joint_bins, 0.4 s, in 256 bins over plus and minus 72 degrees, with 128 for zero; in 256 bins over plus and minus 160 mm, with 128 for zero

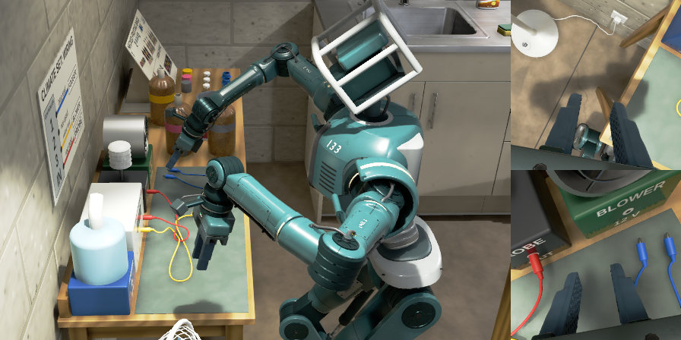R joints 109 67 -125 106 -115 54 -118, 528 -374 103, 49 -10 -86, -21 -98 -1, 30. L joints 117 66 -100 119 -87 92 -113, 425 291 250, 25 7 -97, 26 -97 0, 30. Torso joints 329. Base. Camera 378 1468 1162, -5 -86 -51, -100 4 2

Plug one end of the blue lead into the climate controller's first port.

112 135 133 118 124 118 122 71 128 128 128 128 128 128 128 70 128 128 128 128
